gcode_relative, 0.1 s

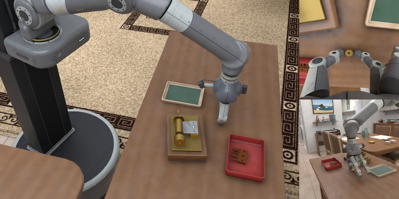R 768 168 24, 0 1 -100, -34 94 1, 32, tips 0 -29 176, 30 125 157, 0 27 178, -30 125 157. Camera 977 -684 898, -38 61 -69, 85 53 0

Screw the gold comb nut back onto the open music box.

G91 G1 X0.0 Y0.0 Z0.0 A0.0 B0.0 C0.0 S24.8
M100 (thumb) 0.0 3.5 -0.5
M100 (middle) 0.0 -2.7 -0.1
